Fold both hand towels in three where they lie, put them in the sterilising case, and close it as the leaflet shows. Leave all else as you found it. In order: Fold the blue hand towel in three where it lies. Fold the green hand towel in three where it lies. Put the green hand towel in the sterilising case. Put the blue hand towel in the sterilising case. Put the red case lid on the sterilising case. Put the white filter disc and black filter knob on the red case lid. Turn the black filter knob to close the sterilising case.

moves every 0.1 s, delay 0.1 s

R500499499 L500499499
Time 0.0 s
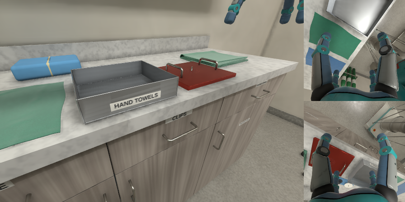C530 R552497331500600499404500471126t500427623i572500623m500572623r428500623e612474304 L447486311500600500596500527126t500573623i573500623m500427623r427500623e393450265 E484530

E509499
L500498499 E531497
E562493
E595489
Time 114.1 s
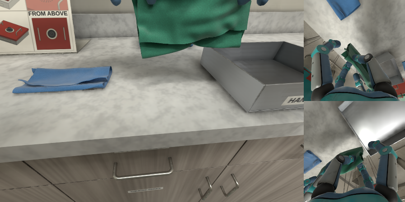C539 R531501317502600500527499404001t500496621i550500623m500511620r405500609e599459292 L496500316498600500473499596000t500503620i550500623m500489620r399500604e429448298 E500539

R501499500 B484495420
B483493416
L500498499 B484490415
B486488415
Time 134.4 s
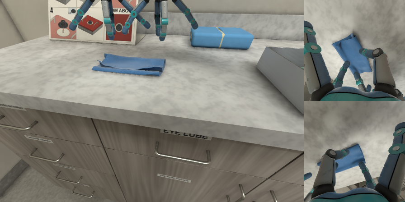C539 R501522349503600500510499401036t500475623i597500607m500525623r405500609e551469299 L467522353498600500491499600036t500524623i599500606m500475623r399500604e420463299 E500539

hold
L500498499
hold
R500501500 L500501499
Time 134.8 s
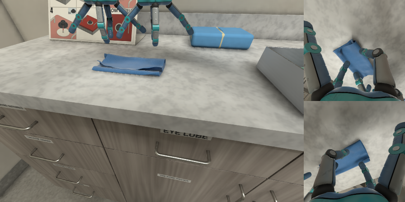C539 R499524348503600499506499400036t500475623i597500607m500525623r405500609e551470299 L465523354498600500496499600036t500524623i599500606m500475623r399500604e419463299 E500539

R502514502 L502514502
R504528504 L504528505
R504531503 L503531504
R501525500 L501525501
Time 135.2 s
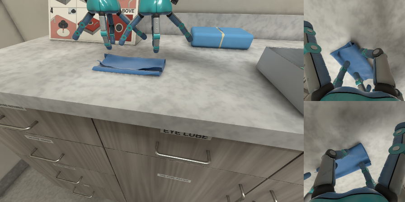C539 R500532350503600499506499400036t500475623i597500607m500525623r405500609e549475298 L466532356498600500496500600036t500524623i599500606m500475623r399500604e423469299 E500539

R500516498 L500517498
R500510499 L500511498
R500505499 L501505499
hold
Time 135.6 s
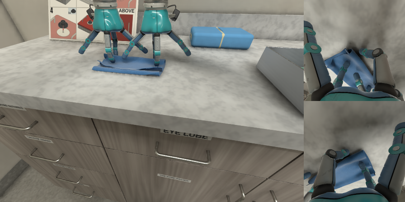C539 R500539350503600499506499400035t500475623i597500607m500524622r405500609e548478298 L466538356498600500496499600035t500524623i599500606m500476622r399500604e424472300 E500539

L500502500
hold
Lt500492500m500506501
Rt500500499 Lt500490501m500507500
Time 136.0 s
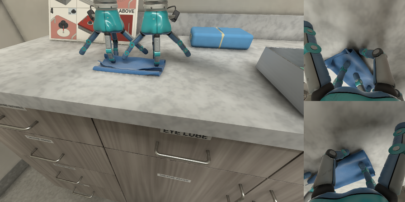C539 R500539350503600499506499400035t500475623i597500607m500524622r405500609e548478298 L466539356498600500496500600032t500523623i599500606m500477622r399500604e424472300 E500539

Lt500487498m500509498
Lt500485495m500510496
Lt500485494m500510496
Lt500486495m500509497
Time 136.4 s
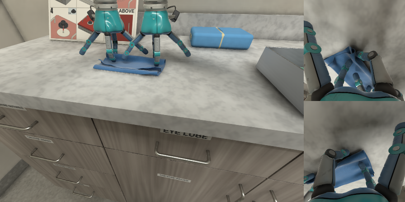C539 R500539350503600499506499400034t500475622i597500607m500523622r405500609e548478298 L466539356498600500496499600008t500509621i599500606m500487620r399500604e424472299 E500539

Rt500500501 Lt500486493m500508497
Lm500509497
R501501500 Lm500509496
L500499500
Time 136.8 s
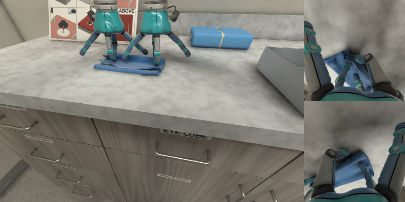C539 R500539350503600499506499400034t500475623i597500607m500523622r405500609e548478298 L466539356498600501496499600001t500502620i599500606m500488620r399500604e424472299 E500539

Lt500490493
Rt500499500
hold
Rm500494501
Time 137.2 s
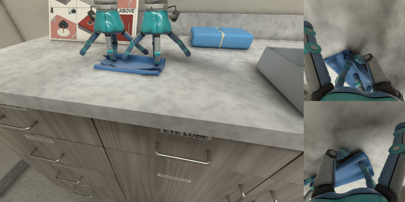C539 R500539350503600499506499400035t500475623i597500607m500523622r405500609e549478298 L467539356498600500496499600001t500502620i599500606m500488620r399500604e424472299 E500539

Rt500507502m500493500
Rt500513499m500491498
Rt500512499m500490496
Rt500513498m500490496
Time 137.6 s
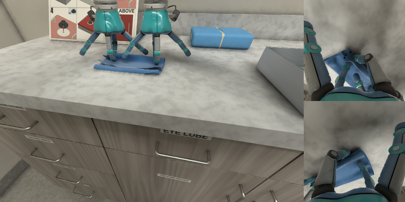C539 R500539350503600500506500400022t500481624i597500607m500516621r405500609e549478298 L467539356498600500496499600001t500502620i599500606m500488620r399500604e424472299 E500539

Rt500512498m500491497
Rt500511498m500492497
Rt500513495m500492496
Rt500515492m500491496
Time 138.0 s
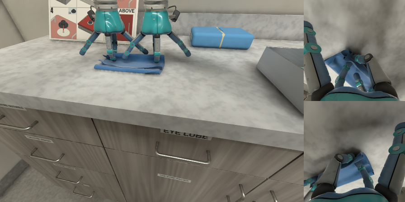C539 R500539350503600500506500400000t500494622i597500607m500508618r405500609e549478298 L467539356498600500496499600001t500502620i599500606m500488620r399500604e424472299 E500539

Rt500517489
hold
hold
R500495498t500516489 L499494499
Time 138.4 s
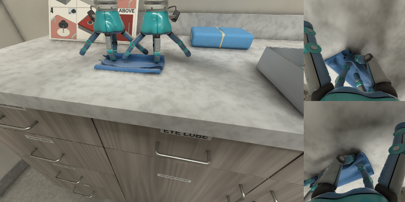C539 R500539350503600500506499400000t500496622i597500607m500508619r405500609e549478298 L467539356498600500496499600001t500502620i599500606m500488620r399500604e424472299 E500539

R499489498 L499488499
R499483497 L500482497
R499479494 L500479493
R499477491 L499477491
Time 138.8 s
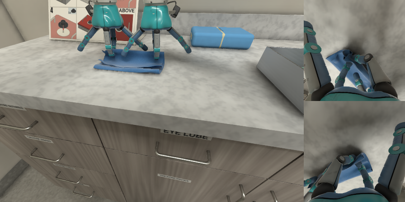C539 R500534349503600499506499400000t500496622i597500607m500508619r405500609e551475298 L466534355498600501496499600000t500502620i599500606m500488620r399500604e421468299 E500539

R498476489t500516489 L498476489
R498476486 L497476486
R498477484 L497477484
R498485489 L498485489
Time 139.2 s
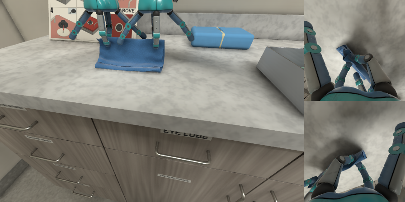C539 R499525344503600500506499400000t500496622i597500607m500509619r405500609e556470300 L465524350498600501496499600000t500502620i599500606m500488620r399500604e415462298 E500539

hold
R500499499 L500499499
hold
hold
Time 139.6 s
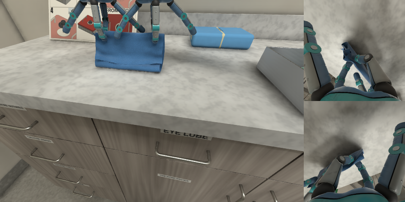C539 R499522342503600499506499400000t500496622i597500607m500509619r405500609e556469300 L465522348498600501496499600000t500502620i599500606m500488620r399500604e414461298 E500539

hold
hold
hold
hold
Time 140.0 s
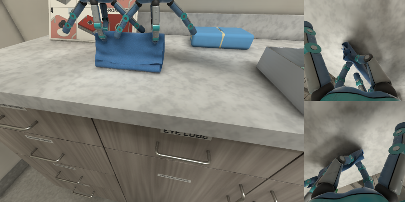C539 R499522342503600499506499400000t500496622i597500607m500509619r405500609e556469300 L465522348498600500496499600000t500502620i599500606m500488620r399500604e414461298 E500539

hold
hold
hold
hold
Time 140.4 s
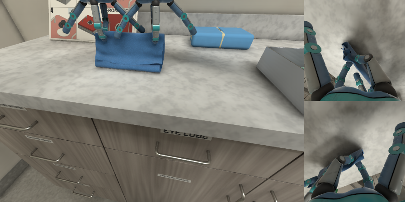C539 R499522342503600499506499400000t500496622i597500607m500509619r405500609e556469300 L465522348498600500496499600000t500502620i599500606m500488620r399500604e414461298 E500539

hold
hold
hold
hold
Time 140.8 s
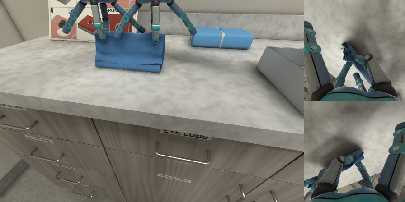C539 R499522342503600499506499400000t500496622i597500607m500509619r405500609e556469300 L465522348498600500496499600000t500502620i599500606m500488620r399500604e414461298 E500539

hold
hold
hold
hold
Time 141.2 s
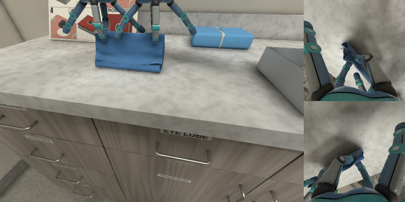C539 R499522342503600499506499400000t500496622i597500607m500509619r405500609e556469300 L465522348498600500496499600000t500502620i599500606m500488620r399500604e414461298 E500539

hold
hold
hold
hold
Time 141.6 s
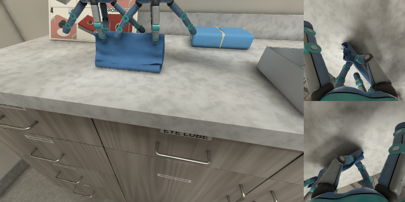C539 R499522342503600499506499400000t500496622i597500607m500509619r405500609e556469300 L465522348498600500496499600000t500502620i599500606m500488620r399500604e414461298 E500539

hold
hold
hold
hold
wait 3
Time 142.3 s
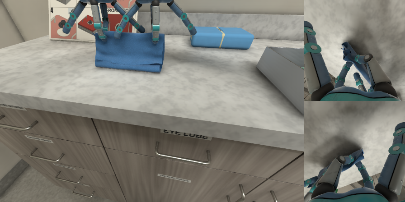C539 R499522342503600499506499400000t500496622i597500607m500509619r405500609e556469300 L465522348498600500496499600000t500502620i599500606m500488620r399500604e414461298 E500539

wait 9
R504484495500499500500 L504484493500498500500
R508470492500497500500 L509470488500496500500
R516468495500493500500 L515468487500493501500
R521474499500490500500 L519473488500490500500
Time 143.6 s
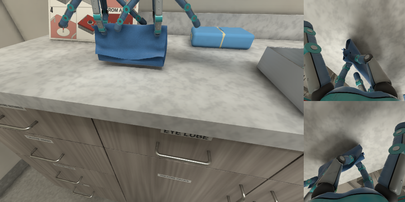C539 R503513341503600500511499401000t500496622i597500607m500509619r405500609e562465300 L469513345497600500490499599000t500502620i599500606m500488620r399500604e415456298 E500539

R523476503500489500500 L522476489500489500500
R524477504500488500500 L523477490500489500500
R528481506499487500500 L528481490500487500500
R532485509499485500500 L534485491501485500500
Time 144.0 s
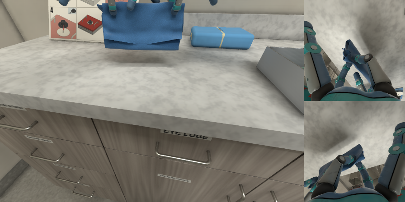C539 R512505342503600500527499404000t500496622i597500607m500509619r405500609e570460300 L477504341498600500475499597000t500502620i599500606m500488620r399500604e422451298 E500539

R533487511499484500500 L537487492501484500500
R533489511500484500500 L538488492500484500500
R533491509500484500500 L538491490500484500500
R534493507500483500500 L540494489501483500500
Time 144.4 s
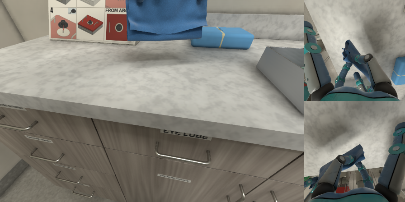C539 R528500348503600500552498414000t500496622i597500607m500509619r405500609e579458299 L496499337497600500449499586000t500502620i599500606m500488620r399500604e437448297 E500539

R534495506500483500500 L541496489501483500500
R531496506500485500500 L537497490501485499500
R519497503500491500500 L522497494500491499500
L507498497500497500500
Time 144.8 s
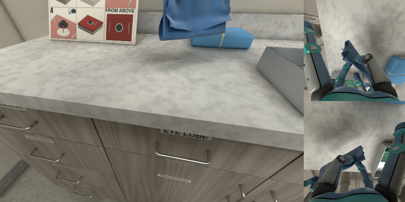C539 R540499351503600500568498426000t500496622i597500607m500509619r405500609e587458297 L510498334498600500433498574000t500502620i599500606m500488620r399500604e451448294 E500539

R499498499
hold
hold
hold
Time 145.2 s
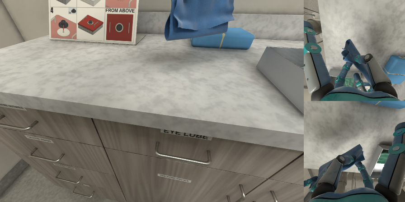C539 R541499351503600500568498427000t500496622i597500607m500509619r405500609e587457297 L511498333497600500432498574000t500502620i599500606m500488620r399500604e451448294 E500539

hold
hold
hold
hold
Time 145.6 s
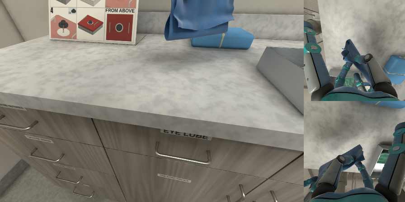C539 R541499351503600500568498427000t500496622i597500607m500509619r405500609e587457297 L511498333498600500432498574000t500502620i599500606m500488620r399500604e451448294 E500539

hold
hold
hold
hold
